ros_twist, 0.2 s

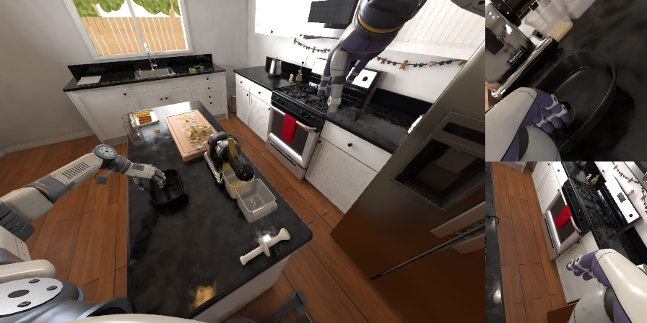R 515 -80 477, 0 0 -100, 100 0 0, 96, tips 15 -12 123, 21 106 124, 4 106 125, -13 107 122, -28 104 102. L 492 517 37, 2 -4 -100, -45 89 -5, 52, tips 15 -13 125, 21 -80 125, 4 -80 125, -12 -81 122, -28 -83 109. Base. Camera 131 19 610, 73 17 -67, 23 -97 0

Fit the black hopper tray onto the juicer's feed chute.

right_twist: {linear: {x: 0.000, y: 0.000, z: 0.000}, angular: {x: 0.00, y: 0.00, z: 0.00}}
right_gripper: {position: 0.096}
right_thumb: {thumb_x: 0.000, thumb_y: 0.000, thumb_z: 0.000}
right_index: {index_x: 0.000, index_y: 0.000, index_z: 0.000}
right_middle: {middle_x: 0.000, middle_y: 0.000, middle_z: 0.000}
right_ring: {ring_x: 0.000, ring_y: 0.000, ring_z: 0.000}
right_little: {little_x: 0.000, little_y: 0.000, little_z: 0.000}
left_twist: {linear: {x: 0.000, y: 0.000, z: 0.000}, angular: {x: 0.00, y: 0.00, z: 0.00}}
left_gripper: {position: 0.048}
left_thumb: {thumb_x: 0.005, thumb_y: -0.040, thumb_z: 0.000}
left_index: {index_x: 0.000, index_y: 0.017, index_z: 0.003}
left_middle: {middle_x: 0.000, middle_y: 0.020, middle_z: 0.002}
left_ring: {ring_x: 0.000, ring_y: 0.000, ring_z: 0.000}
left_little: {little_x: 0.000, little_y: 0.000, little_z: 0.000}
cmd_vel: {linear: {x: 0.000, y: 0.000}, angular: {z: 0.00}}
